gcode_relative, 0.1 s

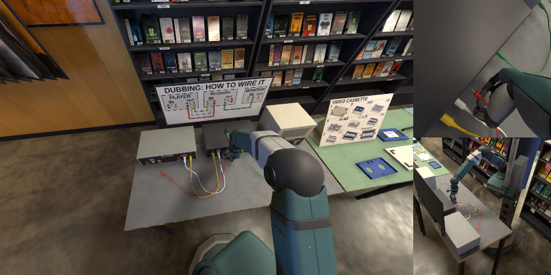R 290 517 32, -54 26 -80, 73 -33 -60, 1, tips 17 34 106, 19 56 108, 7 45 63. Base. Head 57 51. Camera -19 237 750, 34 52 -78, 84 -54 0

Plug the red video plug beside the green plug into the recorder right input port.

G91 G1 X0.5 Y0.9 Z-0.7 A0.0 B0.0 C0.3 S0.1
